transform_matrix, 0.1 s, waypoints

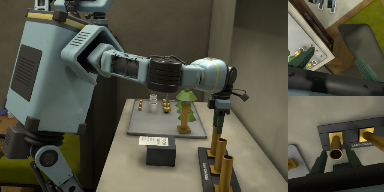R 379 -578 963, 0 1 -100, -65 -76 -1, 49. L 353 249 1213, 0 0 -100, 0 100 0, 110. Base. Camera -516 -1195 1382, 62 73 -28, 77 -64 4
right matrix: 0.761 -0.649 -0.004 0.379 -0.649 -0.761 0.013 -0.578 -0.011 -0.007 -1.000 0.963; gripper: 0.049
left matrix: -1.000 0.000 0.000 0.353 0.000 1.000 0.000 0.249 0.000 0.000 -1.000 1.213; gripper: 0.110
base: 0.000 0.000 0.000

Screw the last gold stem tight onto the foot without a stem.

right matrix: 0.951 -0.310 -0.008 0.379 -0.310 -0.951 0.010 -0.577 -0.011 -0.007 -1.000 0.963
left matrix: -1.000 -0.001 0.000 0.354 -0.001 1.000 0.000 0.249 0.000 0.000 -1.000 1.213
